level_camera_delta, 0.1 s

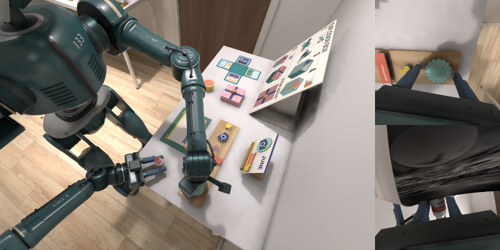R -105 603 219, 90 27 33, -34 0 94, 35. L 19 606 144, 0 100 0, -66 0 -75, 79. Base. Camera 634, -1 84 54, 100 2 0

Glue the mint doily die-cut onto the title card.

R500500500500500500497 L500500500500500500497 B500500500
